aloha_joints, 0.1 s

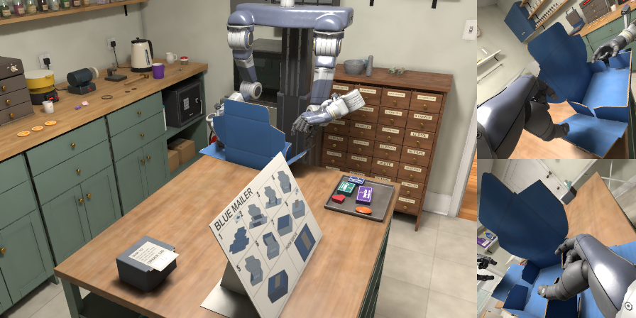R joints -5 -19 15 86 102 -60 -24, 376 -69 953, 7 99 -8, 100 -8 -2, 45, tips 23 5 125, 18 88 126, 6 44 72, -10 41 64, -21 39 58. L joints 10 14 33 105 59 -114 -66, 399 230 1040, 16 -37 -91, -55 73 -39, 32, tips 15 -14 124, 15 -79 125, 7 -44 74, -10 -40 66, -21 -39 60. Torso joints 708. Base. Camera 1812 741 1685, -78 -44 -45, -48 88 -2
[0.169, 0.242, 0.583, 1.830, 1.031, -1.993, -1.160, 0.34, 0.015, -0.014, 0.124, 0.015, -0.079, 0.125, 0.007, -0.044, 0.074, -0.010, -0.040, 0.066, -0.021, -0.039, 0.060, -0.084, -0.325, 0.257, 1.509, 1.786, -1.051, -0.421, 0.47, 0.023, 0.005, 0.125, 0.018, 0.088, 0.126, 0.006, 0.044, 0.072, -0.010, 0.041, 0.064, -0.021, 0.039, 0.058, 0.708, 0.000, 0.000, 0.000]

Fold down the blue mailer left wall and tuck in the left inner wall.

[0.478, 0.272, 0.335, 1.705, 1.147, -2.009, -1.262, 0.33, 0.015, -0.014, 0.124, 0.015, -0.079, 0.125, 0.007, -0.044, 0.073, -0.010, -0.040, 0.065, -0.021, -0.039, 0.060, -0.084, -0.322, 0.258, 1.494, 1.781, -1.052, -0.424, 0.53, 0.015, 0.002, 0.124, 0.015, 0.092, 0.125, 0.007, 0.044, 0.072, -0.010, 0.041, 0.063, -0.021, 0.040, 0.058, 0.707, 0.000, 0.000, 0.000]
